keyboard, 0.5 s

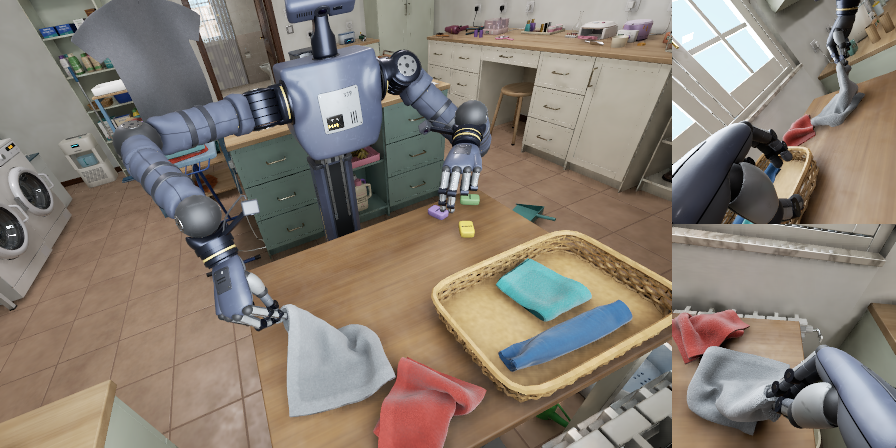R -180 453 360, 43 89 13, 1 14 -99, 0, tips 16 44 124, 28 51 126, 6 44 123, -10 43 56, -22 42 51. L 190 421 590, -17 91 -39, 38 42 82, 40, tips 15 -20 124, 24 -74 125, 6 -75 126, -10 -40 66, -21 -39 60. Base. Camera 584, -9 59 80, 99 15 0

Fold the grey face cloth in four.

R> d5 r78 w24 k6 q7 j7 L> a50 w6 k4 j2 x2 thumb 0 -1 0 middle 0 1 0
